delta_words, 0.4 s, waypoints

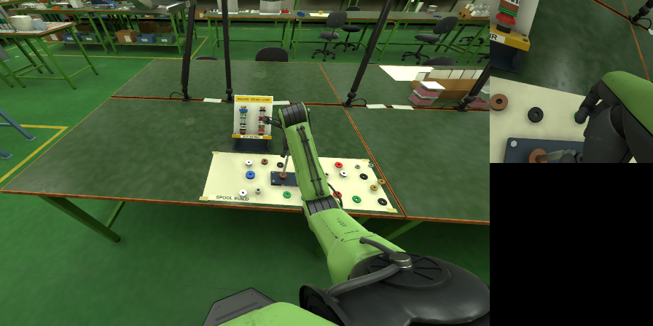R 166 500 505, -6 98 -18, 51 18 84, 25, tips 16 19 107, 16 75 108, 6 44 74, -10 40 66. Base. Head -18 48. Camera 663, 0 74 67, 100 0 0

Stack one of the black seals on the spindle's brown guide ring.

R left 3 down 14 away 6 tipnear 9 ccw 10 tipright 2 open 1t500500500i500500500m500500500r500500500 B500500500 E501499
